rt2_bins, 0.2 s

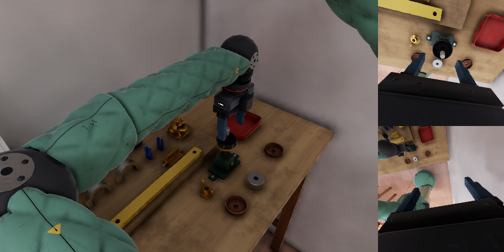R 504 -542 680, 0 0 -100, 0 -100 0, 110. L 649 -257 165, 0 0 -100, -2 -100 0, 75. Camera 352 269 668, 50 -59 -64, -77 -64 -2

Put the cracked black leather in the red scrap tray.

0 128 128 128 128 128 128 0 135 128 107 128 128 128 82
